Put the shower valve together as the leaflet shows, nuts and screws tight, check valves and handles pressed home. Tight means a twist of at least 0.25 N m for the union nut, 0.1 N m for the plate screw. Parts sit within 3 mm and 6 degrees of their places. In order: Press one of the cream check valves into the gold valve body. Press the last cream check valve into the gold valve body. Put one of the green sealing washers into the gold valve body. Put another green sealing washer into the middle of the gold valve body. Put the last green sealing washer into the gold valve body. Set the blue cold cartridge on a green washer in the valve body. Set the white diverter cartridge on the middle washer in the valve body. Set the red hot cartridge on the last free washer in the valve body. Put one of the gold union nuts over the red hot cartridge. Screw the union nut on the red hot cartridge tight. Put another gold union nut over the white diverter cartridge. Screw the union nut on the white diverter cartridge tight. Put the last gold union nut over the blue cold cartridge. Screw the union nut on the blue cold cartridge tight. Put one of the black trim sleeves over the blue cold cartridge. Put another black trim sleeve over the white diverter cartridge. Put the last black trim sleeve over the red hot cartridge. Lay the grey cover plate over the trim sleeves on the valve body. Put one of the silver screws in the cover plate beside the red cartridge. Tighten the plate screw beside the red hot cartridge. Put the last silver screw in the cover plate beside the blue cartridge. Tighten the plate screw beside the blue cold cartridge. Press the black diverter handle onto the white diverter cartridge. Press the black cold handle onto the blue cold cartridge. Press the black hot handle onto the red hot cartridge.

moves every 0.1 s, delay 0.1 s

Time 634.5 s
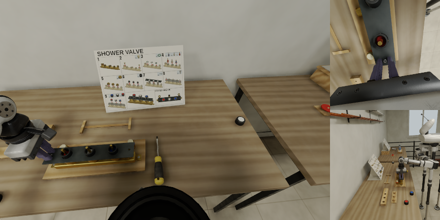C547 R401617308499600501521501402016e413576219 E494547

R501500500500467500500
R500500501501467499500
R500500500501467499500
R500500500500467500500
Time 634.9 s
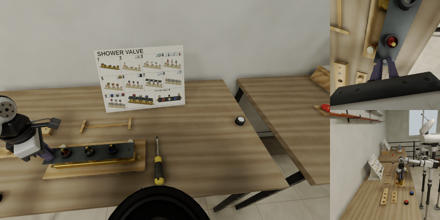C547 R401617307499600501558502419016e413575218 E494547

R500500500500467500500
R500500500500467500500
R500500500501466499500
R500500500501466499500
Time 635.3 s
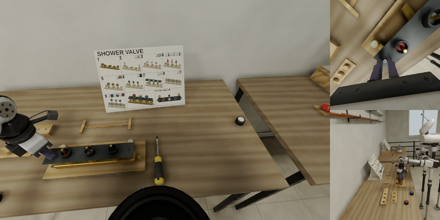C547 R400617307498600501591502458016e413574218 E494547

R500500500500467499500
R500500500500467500500
R500500500500467500500
R500500500500467500500
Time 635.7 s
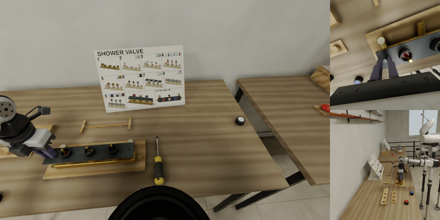C547 R400617307499600501600501498016e413572218 E494547

R500500500500467500500
R500500501501467500500
R500500500501474499500
R500500500500486499500
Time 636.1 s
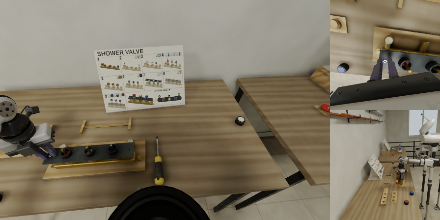C547 R400617307499600501588501548016e414570218 E494547

R500500500500496500500
hold
hold
hold
